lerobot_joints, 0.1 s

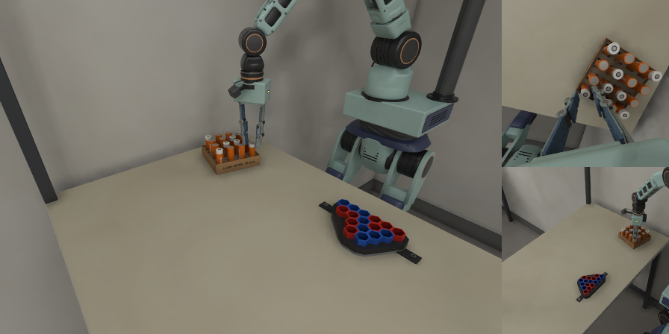R joints 14 32 -10 110 8 39 -60, 458 -174 88, 0 -1 -100, 52 -85 0, 32. Torso joints 407. Base. Camera 978 472 462, -54 -68 -50, -78 62 0
{"j1.pos": 13.9, "j2.pos": 31.9, "j3.pos": -9.8, "j4.pos": 110.0, "j5.pos": 7.5, "j6.pos": 38.7, "j7.pos": -59.6, "grip.pos": 23, "t1.pos": 407.1, "forward.pos": 0.0, "left.pos": 0.0, "turn_left.pos": 0.0}

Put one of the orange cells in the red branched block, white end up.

{"j1.pos": 13.9, "j2.pos": 31.9, "j3.pos": -9.8, "j4.pos": 110.0, "j5.pos": 7.5, "j6.pos": 38.7, "j7.pos": -59.6, "grip.pos": 8, "t1.pos": 407.1, "forward.pos": 0.0, "left.pos": 0.0, "turn_left.pos": 0.0}
